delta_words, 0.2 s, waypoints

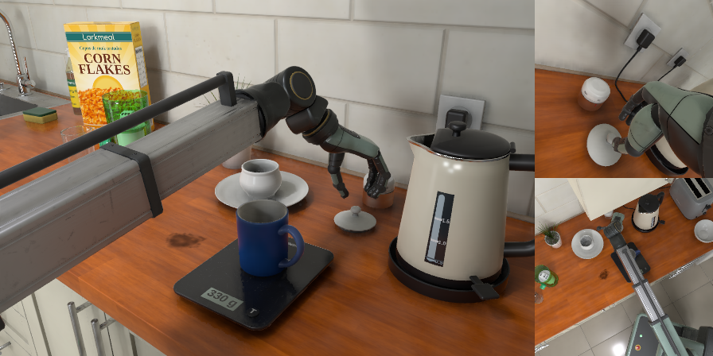R 155 377 783, 11 99 2, 98 -11 14, 31, tips 15 24 124, 21 70 126, 4 70 126, -12 71 122. Camera 450, -1 41 91, 100 2 0

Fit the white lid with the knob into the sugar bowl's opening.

R right 1 down 27 tipaway 0 open 2t500499501i500500500m500501500r500500500
